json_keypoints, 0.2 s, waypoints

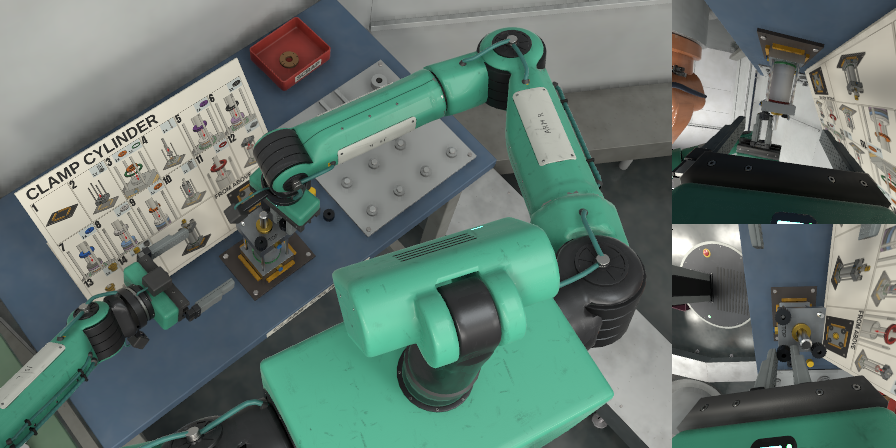R 461 -14 157, 0 0 -100, 93 36 0, 20. L 464 134 138, 26 -94 -21, 96 26 0, 110. Base. Camera -90 230 1436, 36 -22 -91, -46 -89 4
{"right": {"points": [461.1, -13.8, 277.0, 442.7, -20.9, 156.9, 479.7, -6.6, 157.0]}, "left": {"points": [433.2, 247.5, 162.3, 526.4, 151.2, 137.4, 401.5, 117.2, 137.7]}, "base": [0.0, 0.0, 0.000]}

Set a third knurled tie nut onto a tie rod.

{"right": {"points": [461.5, -13.7, 275.3, 446.9, -19.4, 155.3, 476.5, -7.9, 155.3]}, "left": {"points": [433.1, 247.3, 162.3, 526.4, 151.0, 137.4, 401.4, 117.0, 137.7]}, "base": [0.0, 0.2, 0.000]}
